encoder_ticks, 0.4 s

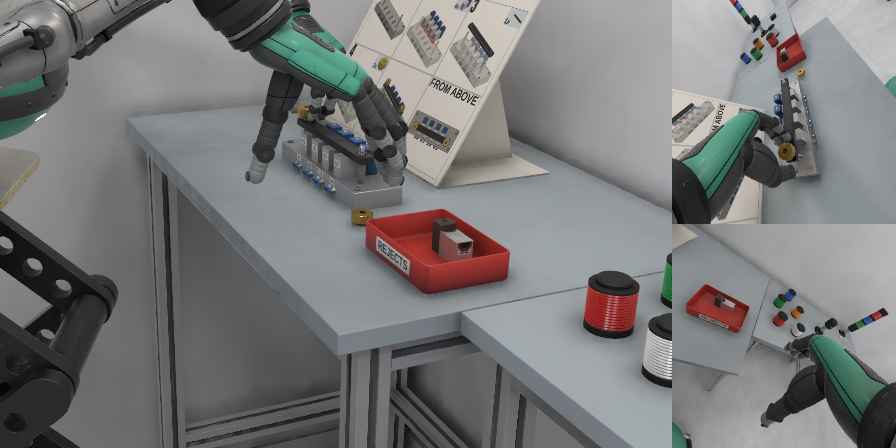R joints 85 73 -65 142 -115 81 -121, 410 -170 187, 0 0 -100, 99 17 0, 96, tips 15 -12 123, 21 106 124, 4 106 125, -13 107 122, -28 104 102. L joints 118 108 -114 110 111 -62 -53, 383 426 83, -1 0 -100, -66 75 1, 34, tips 15 -22 124, 24 -72 126, 6 -72 125, -10 -40 66, -22 -39 59. Torso joints 218. Camera 410 -1021 466, 1 93 -36, 100 -1 2
3011,2880,1312,3665,742,2964,668,96,15,-12,123,21,106,124,4,106,125,-13,107,122,-28,104,102,3392,3273,750,3303,3313,1341,1450,34,15,-22,124,24,-72,126,6,-72,125,-10,-40,66,-22,-39,59,218

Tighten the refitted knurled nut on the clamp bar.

3009,2879,1311,3664,739,2963,668,96,15,-12,123,21,106,124,4,106,125,-13,107,122,-28,104,102,3339,3372,784,3501,2906,1466,2138,34,14,-22,124,24,-72,126,6,-72,125,-10,-40,66,-21,-39,59,219
